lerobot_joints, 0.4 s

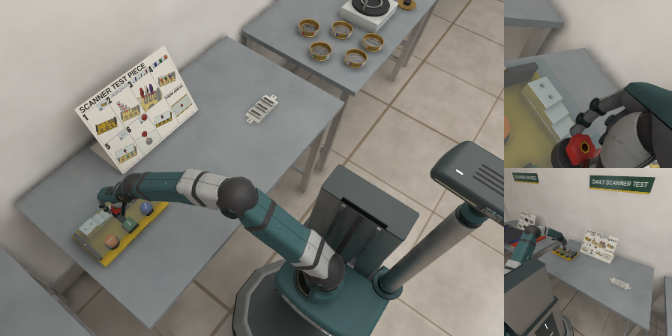R joints 75 44 80 19 0, 259 -661 99, 0 0 -100, 27 -96 0, 6, tips -1 31 124, 30 61 125, 6 44 73. Torso joints 572. Base. Camera 479 13 1301, -45 -29 -85, -61 79 5
{"j1.pos": 74.5, "j2.pos": 43.7, "j3.pos": 80.3, "j4.pos": 18.9, "j5.pos": 0.1, "grip.pos": 7, "thumb_x.pos": -0.7, "thumb_y.pos": 31.0, "thumb_z.pos": 124.0, "index_x.pos": 29.8, "index_y.pos": 60.5, "index_z.pos": 124.6, "middle_x.pos": 6.1, "middle_y.pos": 44.3, "middle_z.pos": 73.3, "t1.pos": 571.7, "forward.pos": 0.0, "left.pos": 0.0, "turn_left.pos": 0.0}

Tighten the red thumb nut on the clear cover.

{"j1.pos": 74.6, "j2.pos": 43.7, "j3.pos": 80.3, "j4.pos": 19.0, "j5.pos": 0.0, "grip.pos": 21, "thumb_x.pos": 7.5, "thumb_y.pos": 21.0, "thumb_z.pos": 124.2, "index_x.pos": 22.4, "index_y.pos": 71.2, "index_z.pos": 124.6, "middle_x.pos": 6.1, "middle_y.pos": 44.3, "middle_z.pos": 72.5, "t1.pos": 571.7, "forward.pos": -0.1, "left.pos": 0.0, "turn_left.pos": 0.0}
